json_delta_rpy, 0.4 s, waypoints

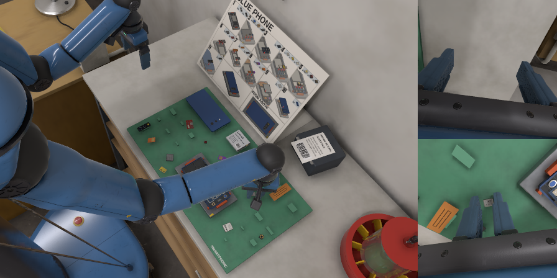R 541 -355 33, 0 0 -100, -73 69 0, 20. L 520 215 132, 1 0 -100, 0 100 0, 94. Base. Camera 125 -563 1069, 35 36 -86, 78 -63 6

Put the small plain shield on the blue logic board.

{"right": {"position": {"x": -0.1, "y": 1.3, "z": -14.5}, "rotation": {"roll": -0.1, "pitch": -0.2, "yaw": -0.2}}, "left": {"position": {"x": -0.1, "y": 0.1, "z": 0.0}}, "base": {"forward": 0.1, "left": 0.0, "turn_left": 0.0}}
